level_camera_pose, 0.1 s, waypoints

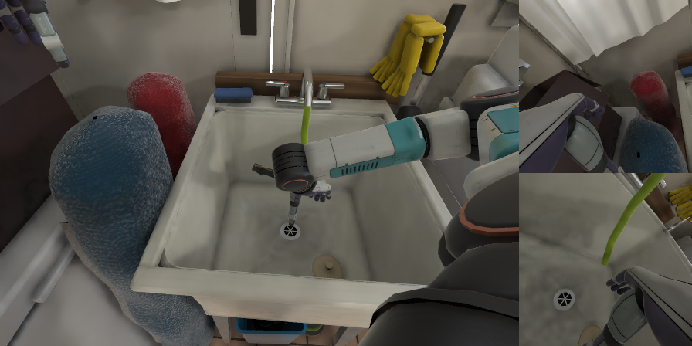R 115 525 393, 2 99 -16, 60 12 79, 93, tips 15 -10 122, 21 103 119, 4 105 123, -13 105 119, -28 101 98. L -288 117 366, 0 100 0, 65 0 -76, 93, tips 15 10 122, 21 -103 119, 4 -105 123, -13 -106 119, -28 -102 98. Camera 714, 0 71 70, 100 0 0
R529631348502599484560512579093t500500500i500500500m500500500r500500500l500500500 L428529341500600500565500424093t500500500i500500500m500500500r500500500l500500500

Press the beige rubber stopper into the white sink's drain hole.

R534636346503599490566505575093
